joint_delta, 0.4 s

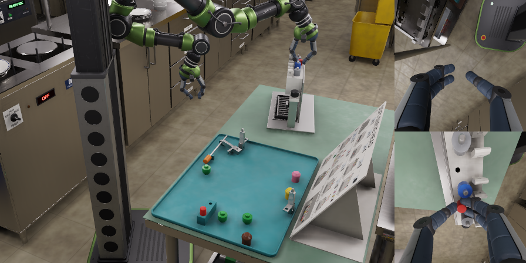R joints -33 43 55 -27 -72 -131, 669 113 1120, -4 3 -100, -97 22 4, 6, tips 0 -12 145, 12 8 145, -12 12 146. L joints 2 -27 109 0 -110 0, 250 228 910, 19 1 -98, -98 -4 -19, 20, tips 0 19 145, 12 -18 147, -12 -18 147. Torso joints 841. Base. Camera 260 -1524 1772, 0 86 -51, 100 0 0

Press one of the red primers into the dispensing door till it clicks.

R501505490500505501494t500515493i500494497m500484493 L499502499500498502501t500500500i500500500m500500500 B500500500
